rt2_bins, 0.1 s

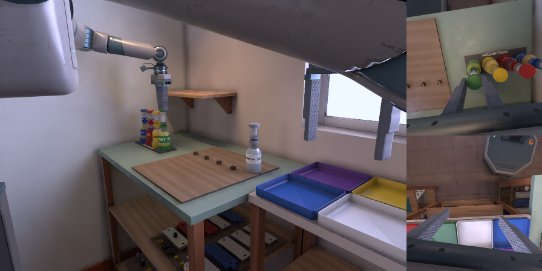R 541 -324 252, 0 0 -100, 0 100 0, 128. L 495 623 217, 0 0 -100, -21 98 0, 38. Base. Camera 133 -619 374, 41 88 -23, 90 -43 -3

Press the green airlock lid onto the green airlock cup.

0 128 128 128 128 128 128 0 128 128 125 128 128 128 184 128 128 128
